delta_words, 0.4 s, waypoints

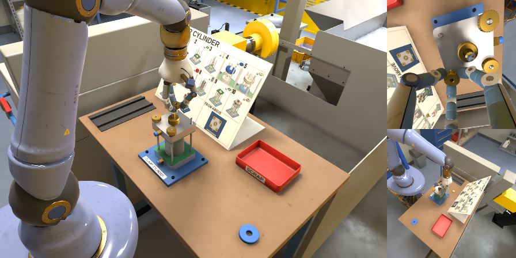R -37 471 685, 0 100 0, -100 0 7, 21, tips 0 -18 146, 17 9 146, -17 10 146. Base. Camera 646, 2 64 77, 100 -3 0

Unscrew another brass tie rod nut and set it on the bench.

R up 21 near 1 tipaway 0 close 15t500505497i492496496m508495496 B500500500
